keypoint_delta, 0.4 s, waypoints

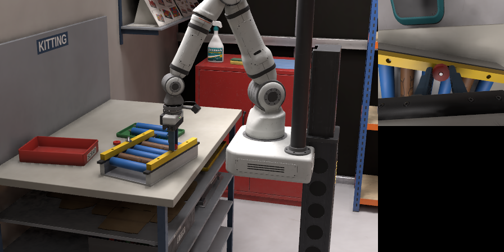R -58 681 1915, 0 100 -1, -25 -1 -97, 29. Base. Camera 780, 0 30 95, 100 0 0

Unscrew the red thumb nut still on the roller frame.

R501499500502501510497500490 B500500500
